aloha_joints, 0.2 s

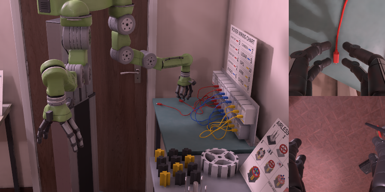R joints 63 6 87 23 111 158 44, 296 -617 297, 0 0 -100, 100 7 0, 126, tips 18 -74 147, 18 74 147, -18 74 147, -18 -74 147. L joints 60 0 59 29 33 -105 39, 308 602 38, -1 1 -100, -40 -91 0, 19, tips 18 18 146, 18 -18 147, -18 -18 147, -18 18 146. Torso joints 822. Base. Camera 1062 -1501 918, -41 83 -37, 89 45 1
[1.054, -0.007, 1.024, 0.500, 0.567, -1.835, 0.680, 0.15, 0.018, 0.018, 0.146, 0.018, -0.018, 0.147, -0.018, -0.018, 0.147, -0.018, 0.018, 0.146, 1.098, 0.100, 1.524, 0.409, 1.937, 2.763, 0.768, 1.00, 0.018, -0.074, 0.147, 0.018, 0.074, 0.147, -0.018, 0.074, 0.147, -0.018, -0.074, 0.147, 0.822, 0.000, 0.000, 0.000]

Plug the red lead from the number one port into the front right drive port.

[1.051, 0.001, 1.010, 0.498, 0.561, -1.824, 0.669, 0.15, 0.018, 0.018, 0.146, 0.018, -0.018, 0.147, -0.018, -0.018, 0.146, -0.018, 0.018, 0.146, 1.098, 0.099, 1.524, 0.409, 1.937, 2.763, 0.768, 1.00, 0.018, -0.074, 0.147, 0.018, 0.074, 0.147, -0.018, 0.074, 0.147, -0.018, -0.074, 0.147, 0.822, 0.000, 0.000, 0.000]
